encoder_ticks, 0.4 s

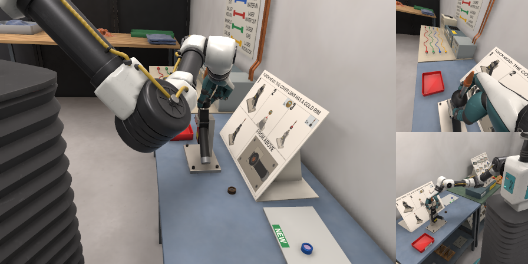R joints 3 45 109 50 -64 28, 477 -358 203, 5 37 -93, 99 -14 0, 43, tips 15 18 124, 24 76 125, 6 75 126, -10 40 66, -21 40 60. Torso joints 424. Base. Camera -329 -638 507, 84 31 -43, 37 -93 6
2079,2557,3285,2620,1325,2372,43,15,18,124,24,76,125,6,75,126,-10,40,66,-21,40,60,424,0,0,2048

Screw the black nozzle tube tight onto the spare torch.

2080,2557,3283,2623,1325,2369,33,15,24,124,24,70,125,6,69,126,-10,40,66,-21,40,60,424,0,0,2048
